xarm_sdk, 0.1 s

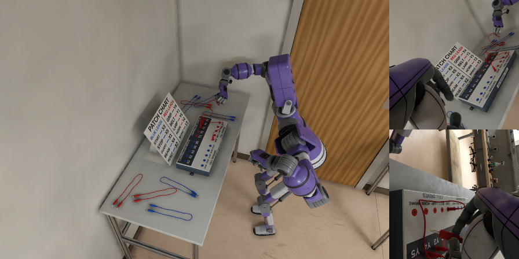R 440 -346 181, 57 24 -79, -39 92 0, 1, tips 17 34 106, 19 55 109, 7 45 64, -10 43 57. L 286 381 419, 16 -21 -96, -59 76 -27, 11, tips 17 -28 107, 17 -66 108, 7 -44 74, -10 -40 66. Base. Camera 536 1220 1466, 3 -71 -70, -100 -3 -1
right.set_servo_cartesian([440.0, -346.0, 181.2, -179.9, 38.2, -157.1])
right.set_gripper_position(8)
right.move_thumb(17.4, 34.3, 106.4)
right.move_index(18.5, 55.5, 108.5)
right.move_middle(6.6, 44.8, 64.0)
right.move_ring(-10.0, 42.9, 56.8)
left.set_servo_cartesian([286.0, 380.8, 418.6, -164.6, 0.0, -142.4])
left.set_gripper_position(99)
left.move_thumb(17.1, -28.4, 106.6)
left.move_index(17.5, -65.5, 108.1)
left.move_middle(6.7, -43.7, 74.2)
left.move_ring(-10.4, -39.9, 65.7)
base.move(0.0, 0.0, 0.0)

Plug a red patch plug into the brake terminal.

right.set_servo_cartesian([458.8, -325.4, 180.5, -180.0, 48.2, -160.3])
right.set_gripper_position(0)
right.move_thumb(17.4, 40.8, 102.8)
right.move_index(20.0, 48.0, 104.0)
right.move_middle(6.6, 44.8, 62.7)
right.move_ring(-10.5, 43.0, 56.2)
left.set_servo_cartesian([285.6, 380.9, 418.7, -164.5, 0.0, -142.4])
left.move_thumb(16.4, -29.0, 106.6)
left.move_middle(6.7, -43.8, 74.3)
left.move_ring(-10.4, -40.7, 65.2)
base.move(0.1, -0.1, 0.0)
